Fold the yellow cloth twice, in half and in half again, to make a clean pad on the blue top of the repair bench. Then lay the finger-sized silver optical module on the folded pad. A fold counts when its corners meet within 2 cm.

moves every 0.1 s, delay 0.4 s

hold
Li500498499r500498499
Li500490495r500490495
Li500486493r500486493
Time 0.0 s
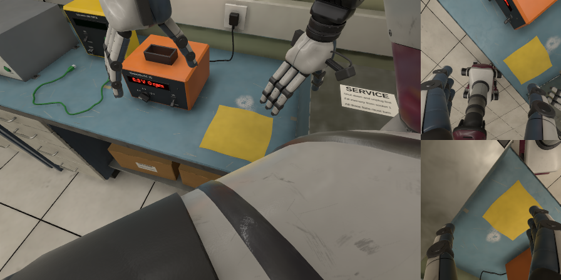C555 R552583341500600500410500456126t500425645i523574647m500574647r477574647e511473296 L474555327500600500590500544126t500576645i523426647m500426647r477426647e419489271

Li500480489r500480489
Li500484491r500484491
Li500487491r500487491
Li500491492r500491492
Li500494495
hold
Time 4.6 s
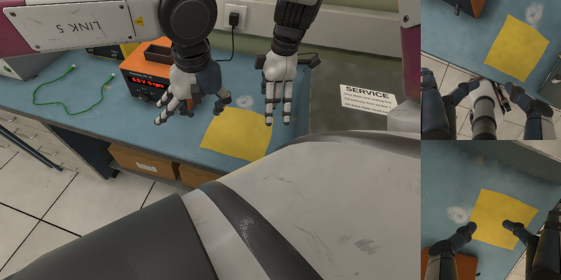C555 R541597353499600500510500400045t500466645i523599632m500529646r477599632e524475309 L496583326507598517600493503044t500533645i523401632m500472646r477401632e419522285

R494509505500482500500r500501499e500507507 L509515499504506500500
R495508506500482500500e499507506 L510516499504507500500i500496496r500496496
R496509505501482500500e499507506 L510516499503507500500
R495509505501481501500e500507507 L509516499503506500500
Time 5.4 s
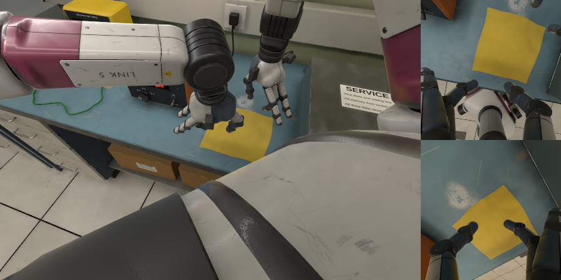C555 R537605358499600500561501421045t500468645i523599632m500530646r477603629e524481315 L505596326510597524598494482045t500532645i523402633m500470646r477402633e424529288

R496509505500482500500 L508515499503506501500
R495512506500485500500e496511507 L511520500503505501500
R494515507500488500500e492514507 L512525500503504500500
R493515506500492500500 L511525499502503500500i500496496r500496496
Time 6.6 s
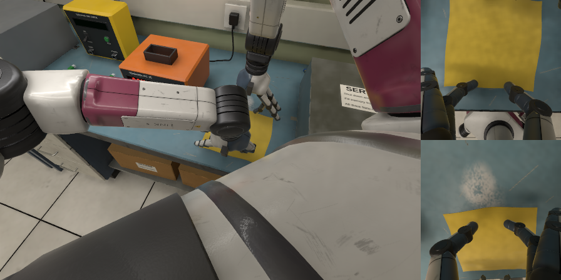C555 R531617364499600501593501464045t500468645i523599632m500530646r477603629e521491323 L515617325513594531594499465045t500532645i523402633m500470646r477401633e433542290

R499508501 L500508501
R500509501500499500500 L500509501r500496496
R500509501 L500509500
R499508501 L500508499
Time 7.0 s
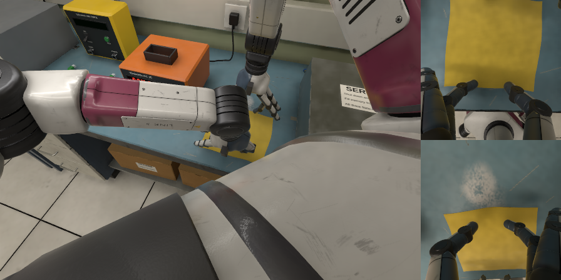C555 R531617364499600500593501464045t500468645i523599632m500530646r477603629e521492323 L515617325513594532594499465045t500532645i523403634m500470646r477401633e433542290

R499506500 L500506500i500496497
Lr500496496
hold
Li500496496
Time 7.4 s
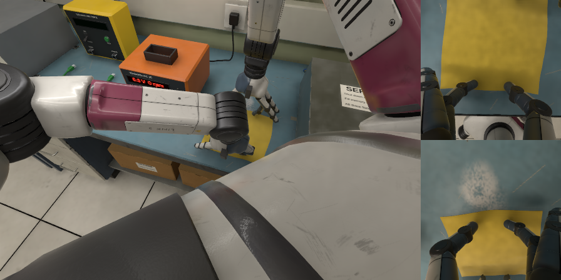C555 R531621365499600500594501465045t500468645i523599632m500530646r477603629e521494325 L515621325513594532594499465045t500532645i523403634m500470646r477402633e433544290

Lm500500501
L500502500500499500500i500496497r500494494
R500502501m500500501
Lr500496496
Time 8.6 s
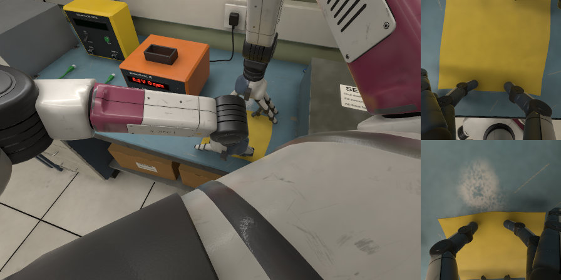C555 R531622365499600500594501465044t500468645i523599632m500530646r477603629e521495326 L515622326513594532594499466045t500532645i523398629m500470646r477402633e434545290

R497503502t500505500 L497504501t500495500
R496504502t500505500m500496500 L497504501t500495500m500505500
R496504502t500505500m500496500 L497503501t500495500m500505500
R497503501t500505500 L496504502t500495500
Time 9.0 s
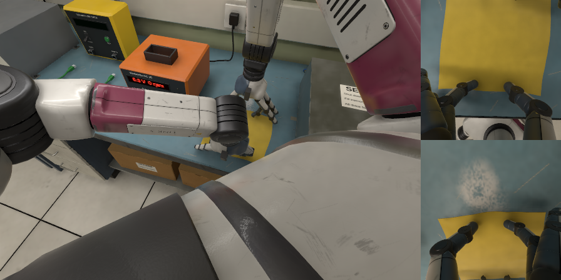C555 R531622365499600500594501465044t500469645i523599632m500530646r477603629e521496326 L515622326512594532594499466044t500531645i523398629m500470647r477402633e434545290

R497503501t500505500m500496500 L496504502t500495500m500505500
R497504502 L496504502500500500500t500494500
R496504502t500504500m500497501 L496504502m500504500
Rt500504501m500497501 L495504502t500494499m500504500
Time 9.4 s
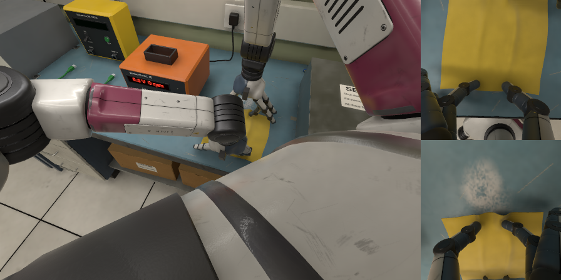C555 R529622366499600501594501465034t500475645i523599632m500526646r477603629e520496326 L514622326513594532594499465036t500528645i523398629m500474646r477402633e433545290

R497504501t500504501m500497501 L495504502t500494499m500504500
R496504502t500504501m500496501 L495504503t500494499m500504500
R496504502t500505500m500496500 L495504503m500504501
R497504501t500505500m500496500 L495504503t500495500m500504501
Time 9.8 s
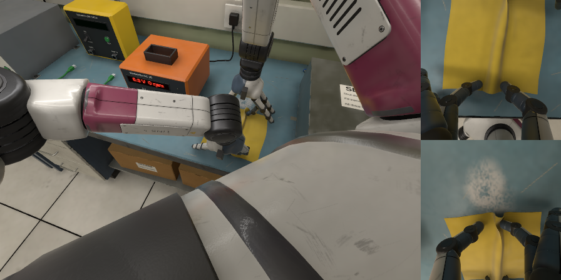C555 R528622366499600501594501465026t500479644i523599632m500523646r477603629e519496326 L513622326514594532594498465029t500525645i523398629m500478646r477402633e431545290

R497504501t500504500m500496500 L495504503t500495500m500504501
R497504502t500504500m500496500 L495504503t500495500m500504500
R498504501t500504501m500496501 Lt500494500m500505500
R499505501t500503501m500497501 L497504502m500505500
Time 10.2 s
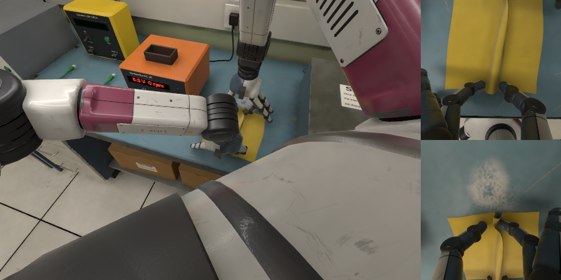C555 R527622367499600501594501465017t500485645i523599632m500519646r477603629e518497325 L512622327514594532594498465022t500523645i523398629m500483646r477402633e430545290

Rt500503501m500496501 Lt500494499m500505500
R500505500t500504500m500496500 Lt500493499m500505500
Rt500504500m500495500 Lm500505500
Rt500504500m500495500 Lm500505500
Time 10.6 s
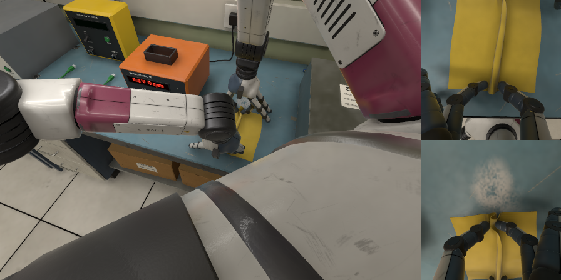C555 R525622367499600501594502465007t500490644i523599632m500515646r477603629e517497325 L511622327514594532594498465015t500521645i523398629m500488646r477402633e429545289

Rt500499500 Lt500494500m500505500
Rt500503499m500495498r500499501 Lt500494500m500505500
Rt500506497i500501499m500490496r500496504
R500505500t500510496i500497502m500486494r500494505 Lt500493499
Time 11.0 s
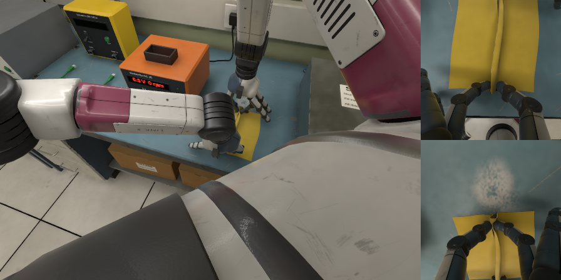C555 R525622367498600501594502465000t500494645i523599632m500511646r477603629e517497325 L511622327514594532594498465006t500518645i523398629m500494647r477402633e429545289

Rt500509496i500494504r500494505 Lt500492499
Ri500494504r500494505
Ri500497502r500494505 Lt500491499
Ri500499500r500493505 Lt500493497m500507496r500496496
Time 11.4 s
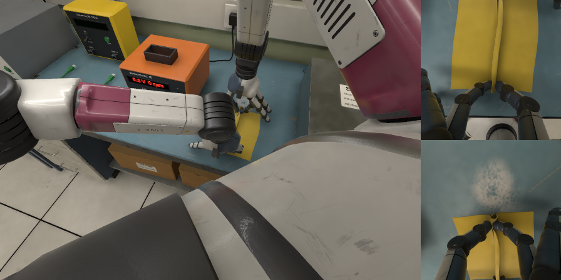C555 R525622367499600501594502465000t500493645i523599633m500511646r477602630e517497325 L511622327514594532594498465001t500516646i523398629m500497648r477402633e429545289

Lt500490496i500504504m500512494r500498498
Lt500487494i500506505m500517491r500502502
Rr500496502 Li500506505r500505504
R503501499499500499500i500504497r500496503 L500501501500500501500i500506505r500505504
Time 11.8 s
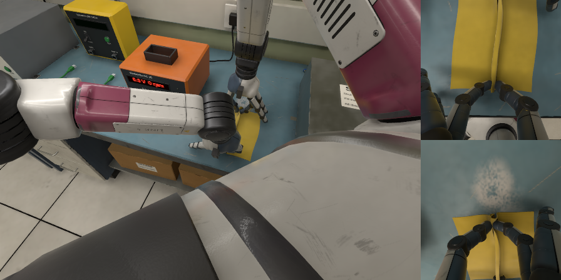C555 R525622367498600501594502465000t500494645i523588641m500511646r477595636e517497325 L511622327514594532594497465000t500515647i523398629m500497648r477402633e429544289

R507495497498499498500r500495503 L503495500499500500500i500506505r500505504
R512485496498499496500 L510485497498500498500i500507505r500504503
R517476494498500495500r500500499 L516476494498499496500t500488495m500514493r500503502
R521470492498500493500r500500499 L520471492498499495500t500491497i500503502m500510496
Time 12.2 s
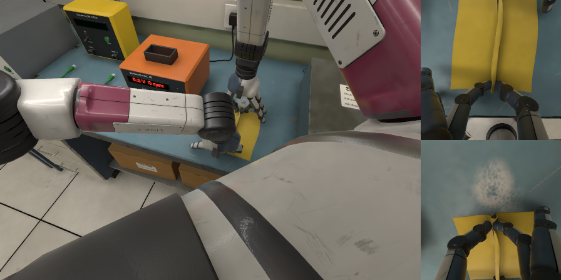C555 R525622367498600501594502465000t500494645i523584643m500511646r477589640e517497325 L511622327514594532594498465000t500515646i523402633m500497647r477405635e429545289

R525469491497500492500r500498501 L524469492497500493500t500492497i500501501m500509496r500499499
R526470491497500492500r500495502 L525470491497500493500r500497498
R525473491497500493500r500494503 L525473491498500493500i500499499r500498498
R521479493497500494500r500496502 L521479493498500494500i500496497
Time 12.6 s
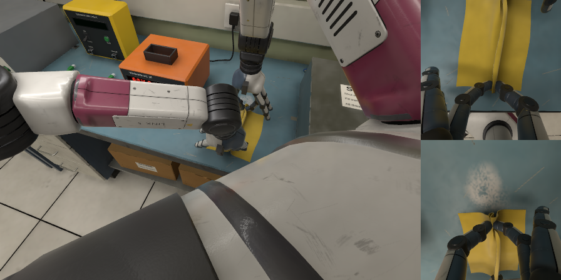C555 R530616365503600498594496466000t500494645i523584643m500511646r477584643e515493321 L515616326517594530594494466000t500515646i523410639m500497647r477410639e430542289

R516486495498500495500r500497501 L516485495498500495500r500499499e504506500
R509492497 L509492497r500502501e502510500
L504497498r500503502
R501500499499500499500
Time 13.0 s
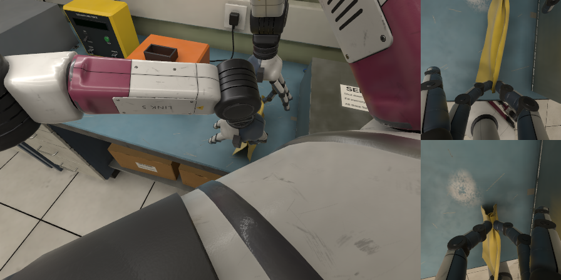C555 R541604361514599495593485466000t500494645i523584643m500511646r477580644e512487314 L525603322526593527593484467000t500515646i523410639m500497648r477408638e433538290

hold
hold
hold
hold
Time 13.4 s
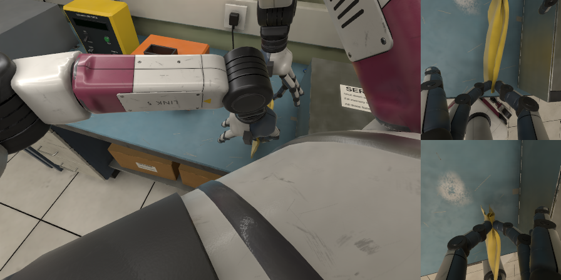C555 R545599359518598493592481467000t500494645i523584643m500511646r477577645e511486312 L530599320530592525592479467000t500515646i523409639m500497648r477410639e434540290

hold
hold
hold
hold
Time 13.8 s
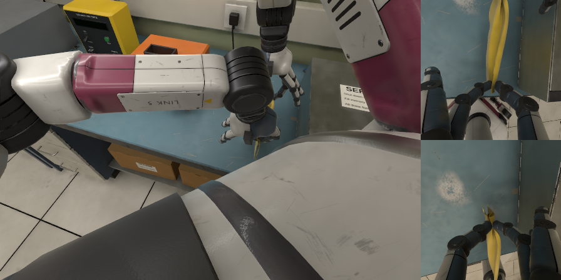C555 R546599359519598492592480467000t500494645i523584643m500511646r477577645e511486312 L530599320530592525592479467000t500515646i523409638m500497648r477412640e434540290

hold
hold
hold
hold
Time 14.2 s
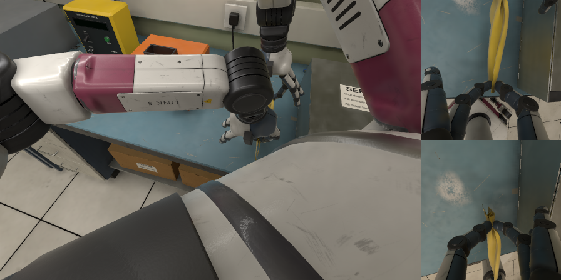C555 R546599359519598492592480467000t500494645i523584643m500511646r477577645e511486312 L530599320530592525592479467000t500515646i523409638m500497648r477412640e434540290

R499500501 L499500501
R494501503501500501500 L495502502
R488503505501500502500 L490503503501501500500
R481505507501500503500 L483505505501501501500
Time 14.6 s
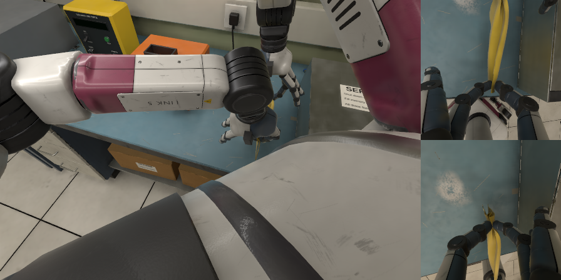C555 R546599359519598492592480467000t500494645i523584643m500511646r477577645e511486312 L530599320530592525592479467000t500515646i523409638m500497648r477412640e434540290

R476508509502500504500 L477507508502500503500
R473511510503500506500 L473511510502500506500
R472513510503500507500 L472513510502500507500
R473516510502500507500 L472515510502500507500
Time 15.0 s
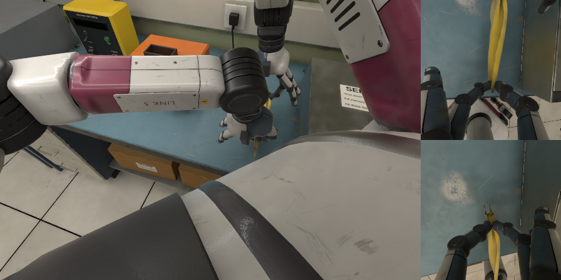C555 R543600360517598493592482466000t500494645i523584643m500511646r477577645e510487312 L528600321530592525592480466000t500515646i523409638m500497648r477412640e432540290

R473518510502500507500 L472518510502500506500
R474520509502500506500 L474520509502500506500
R476522508502500505500 L476522508502500505500
R479522507502500504500e501514511 L479523508501500504500
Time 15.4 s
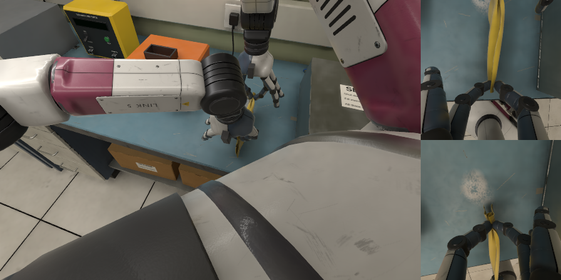C555 R532604365510599496593490466000t500494645i523584643m500511646r477577645e510489314 L517604325523593528593487465000t500515646i523409638m500497648r477412640e427540289

R482521507e500513509 L481522507501500503500
R486518505501500502500e497514507 L486518505
R490514503e498512506 L491514503
R495508501e499506503 L495508501
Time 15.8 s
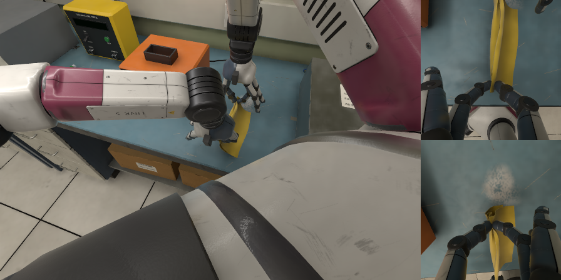C555 R521613369502600499594498466000t500494645i523584643m500511646r477577645e509494318 L505612329516594531594496465000t500515646i523409638m500497648r477412640e422541288

Re501502502
R501500500
hold
hold
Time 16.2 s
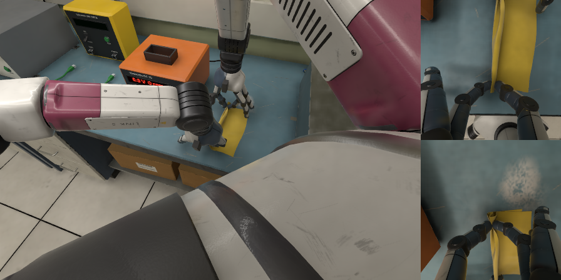C555 R514621371499600500594501466000t500494645i523584643m500511646r477577645e509500321 L499620331513594532594498465000t500515646i523409638m500497648r477412640e419545287

hold
hold
R499494500501500501500 L499494501
R497486501501500504500 L498487501501500499500
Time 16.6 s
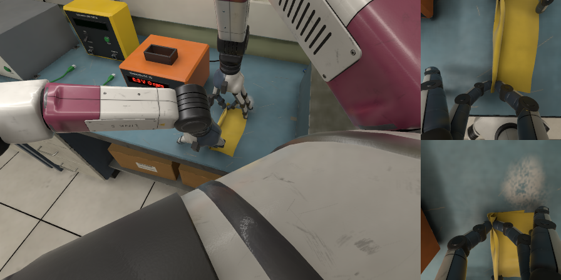C555 R514622371499600500594502466000t500494645i523584643m500511646r477577645e509501322 L499621331513594532594498465000t500515646i523409638m500497648r477412640e419545286

R495478502502500506500 L495479501502500499500e490491497
R492474503503500508500 L491474502503500499500e487489496
R488470504504500510500 L485470505504500499500
R484468506504500512500 L482469506504500499500
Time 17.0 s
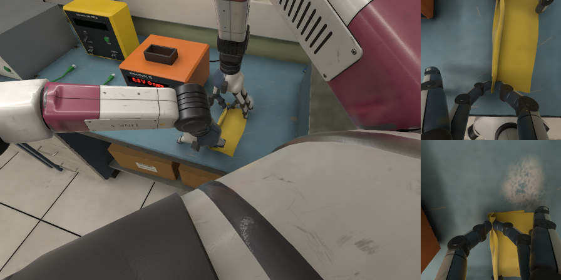C555 R514621371498600501594502466000t500494645i523584643m500511646r477577645e509500321 L499620331513594532594499465000t500515646i523409638m500497648r477412640e419544286

R481472506503500511500 L480473507503499499500
R482478506502500509500 L480479507503499499500
R484485506502500506500 L483485506502500499500
R488490505502500504500 L488490505
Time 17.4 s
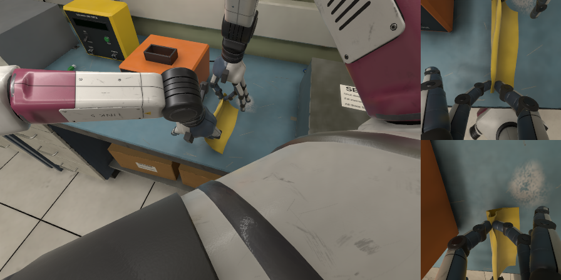C555 R510610372487599505593514466000t500494645i523584643m500511646r477577645e516490319 L495609333515592536594498465000t500515646i523409638m500497648r477412640e413539285

R493495502501500503500 L494495502
hold
hold
hold
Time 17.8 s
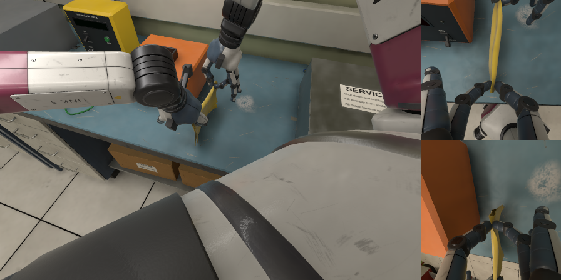C555 R503600375474596510590528467000t500493645i523584643m500511646r477577645e522484317 L487600335516590540594498466000t500515646i523409638m500497648r477412640e405533281

L500500500
hold
hold
hold
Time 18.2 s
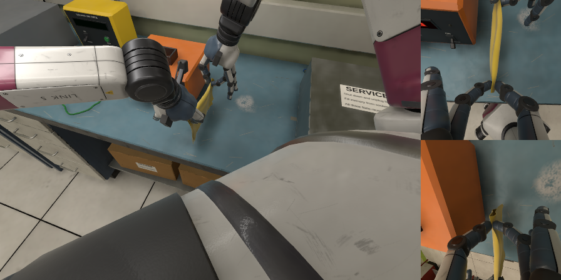C555 R501598376472595511589530467000t500493645i523584643m500511646r477577645e523483317 L485598336516590540594498465000t500515646i523409638m500497648r477412640e404533280

hold
hold
hold
R506498498499500498500 L506498498500500499500
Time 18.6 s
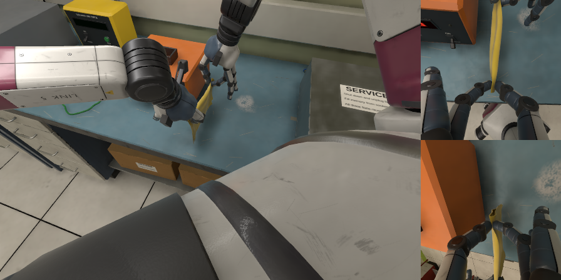C555 R501598376472595511589530467000t500493645i523584643m500510646r477577645e523483317 L485598336516590540594498465000t500515646i523409638m500497648r477412640e404533280

R514496496498500495500 L514496495500500498500
R522493493498500493500 L522494492500500497500
R527492490497500492500 L528493490499500496500
R533494488496500490500 L535494488499500496500e519504509
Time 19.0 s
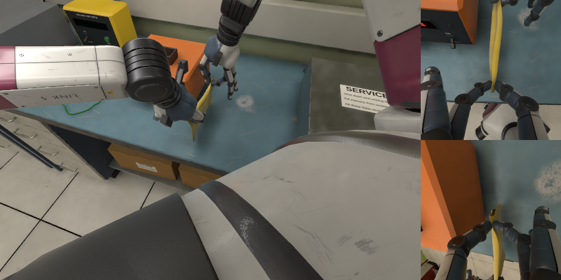C555 R501598376472595511589530467000t500494645i523584643m500510646r477577645e523483317 L485598336516590540594498465000t500515646i523409638m500497648r477412640e404533280

R538496487496500488500 L539496486498500495500
R540498486496500487500 L541498485498500495500
R540499486495500487500e491501495 L541499485499500495500
R540500486495500487500 L541500485499500494500
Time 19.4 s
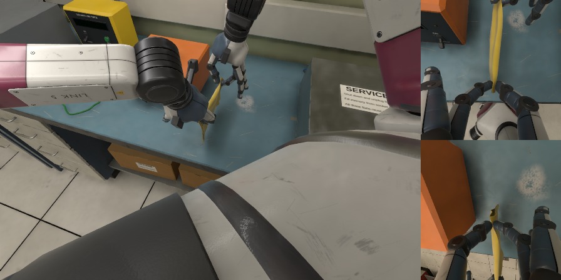C555 R509596373480598507592521466000t500494645i523584643m500511646r477577645e521481314 L494596333520590539594494466000t500515646i523409638m500497648r477412640e408532283

R540501486495500487500 L540501486498500494500
R535501488496500488500 L536501488498500495500
R530501489496500490500 L531501489499500496500
R523501492497500492500 L523501491499500497500
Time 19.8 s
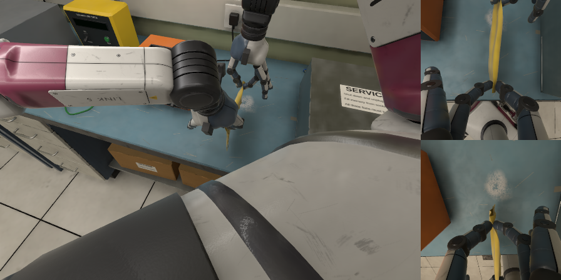C555 R526595367497600501594503466000t500494645i523584643m500511647r477577645e517480311 L511595327526589537593487466000t500515646i523409638m500497648r477412640e419534287

R515500495498500495500 L516500494
R508500497499500497500 L508500498500500498500
L503500499
hold
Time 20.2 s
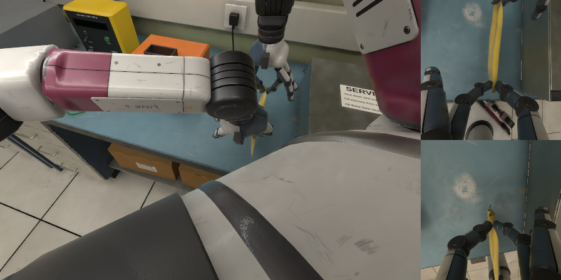C555 R542595361514599495593486466000t500494645i523584643m500511647r477577645e513482310 L526595321532588535592480467000t500515646i523409638m500497648r477412640e429537289

hold
hold
hold
hold
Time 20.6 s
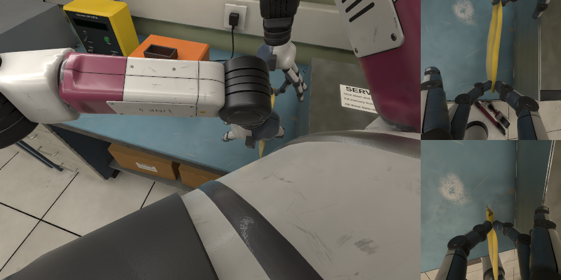C555 R546595359518598493592480466000t500494645i523584643m500511647r477577645e512483311 L531596319534587535592477467000t500515646i523409638m500497648r477412640e432538290

hold
hold
R494503502 L494503502500500502500
R488507504501500501500 L488507505500500503500
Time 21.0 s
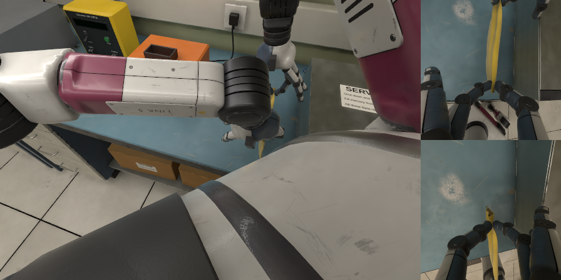C555 R546595359519598493592480466000t500494645i523584643m500511647r477577645e512483311 L531596319534587535592477467000t500515646i523409638m500497648r477412640e432538290

R481510506502500503500 L481510507501501504500
R476512509502500505500 L476513508501501505500e485504497
R473515510502500507500 L473515510502500506500
R471517510502500507500 L471517510502500507500
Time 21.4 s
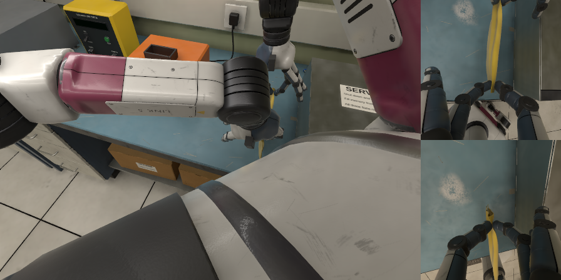C555 R545596360518598493592480466000t500494645i523584643m500511647r477577645e511484311 L530596320533588535592478467000t500515646i523409638m500497648r477412640e432537290

R471519510503500507500 L471518510502500507500
R472520510503500506500 L472520510502500506500
R474522509502500506500 L474522509502500505500
R475523509502500505500 L476523509502499505500
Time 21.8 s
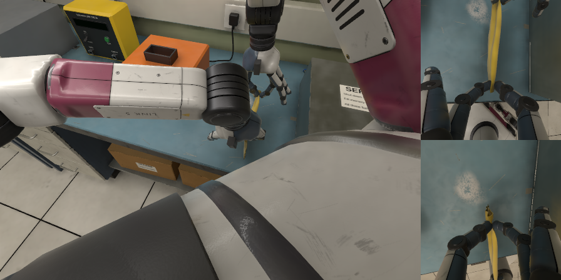C555 R536601363512599496593487466000t500494645i523584643m500511647r477577645e511487313 L520602323528589536593485466000t500515646i523409638m500497648r477412640e427539289

R478524508502500504500 L478524508502499504500
R481523506501500503500 L481523506501500503500
R486519505 L485520505
R490515504 L490515504
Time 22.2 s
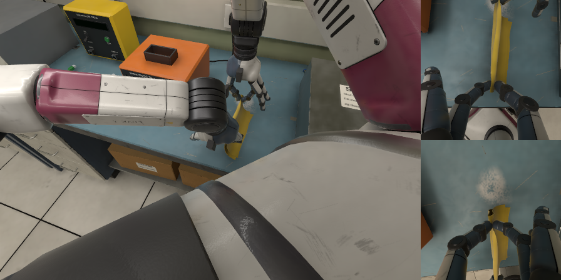C555 R524610368504600499594496465000t500494645i523584643m500511647r477577645e510492317 L508610328520590539594495465000t500515646i523409638m500497648r477412640e421540288

R495508502 L495508501
R498503500
L500500500
hold
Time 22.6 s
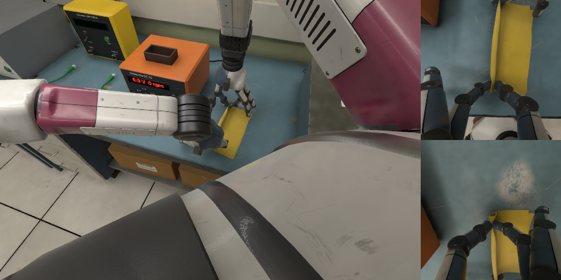C555 R515619371500600500594500465000t500494645i523584643m500511647r477577645e509499321 L500620331516590541594499465000t500515646i523409638m500497648r477412640e418543286

Ri500505497m500487494r500501500 Li500496497m500509496
Rt500500499i500508495m500494497r500507497 Lt500498498m500500498r500496497
Rt500485500i500513491m500509499r500517491 Lt500509499i500492494m500484500r500490493
Rt500476500i500515488m500519500r500522486 Lt500517499i500494496m500474499r500487491
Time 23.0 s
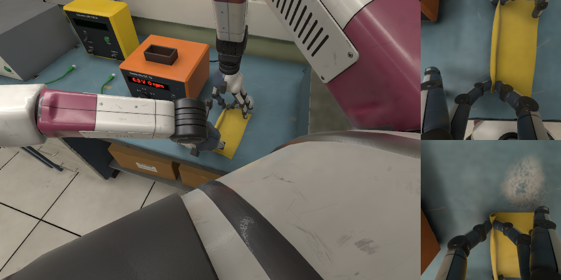C555 R514622371499600500594501465000t500494645i523584643m500511647r477577645e508501322 L499622331516590541594499466000t500515646i523409638m500497648r477412640e417544286

Rt500475500m500521501r500518487 Lt500518500m500474500r500489491
Rt500483500m500514501 Lt500512500i500495496r500494495
Ri500507494r500505496 Li500494495m500492500r500497497
Ri500507494
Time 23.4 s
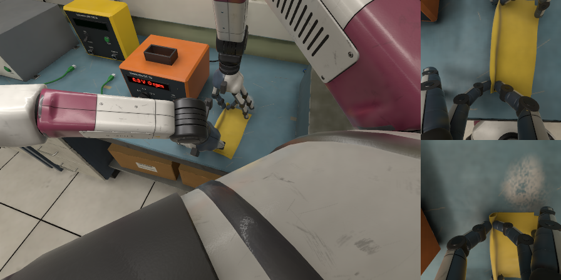C555 R514622371499600500594501465001t500492644i523590639m500511646r477584642e508501322 L499622331516590541594499466003t500515645i523406637m500495647r477408638e417544286

Rr500501499 Lr500498498
Ri500502498 Lr500497497
Lr500497497
R499500501r500503497 L499500500
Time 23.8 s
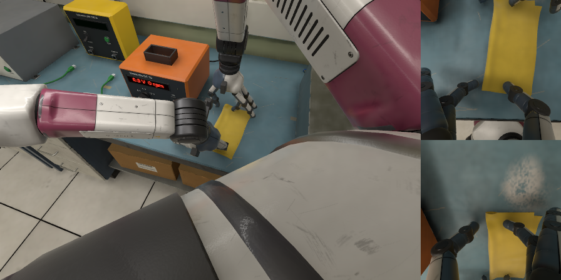C555 R514622371499600500594501465043t500469645i523598634m500530647r477602630e508501322 L499622331516590541594499466043t500531645i523400631m500470647r477399631e417544286

R497499501r500504496 L497499501
R494499502r500504496 L493499502
R491499503r500504496 L491499503e491502497
R489498504 L489499504
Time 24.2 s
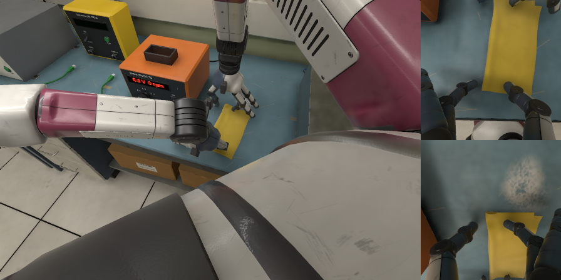C555 R514622371499600500594501465044t500468645i523602629m500530647r477599632e508501322 L499622331516590541594499466045t500532645i523397629m500469647r477399631e417544286

R489497504r500504496 L489498504
R490495503 L490495504
R493493502 L492492502
R501488500500500499500e500493496 L493487500
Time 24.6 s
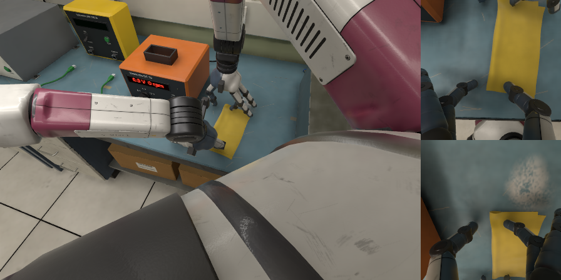C555 R512621372499600500594501465044t500468645i523602629m500530647r477599632e507502321 L496621332516590541594499466045t500532645i523397629m500469647r477399631e415544285

R511485497499500497500e501489494 L493481498
R525487494498500495500e505489497 L491473495
R537493492498500495500e509491501 L488468492
R545499491498500495500 L481466489
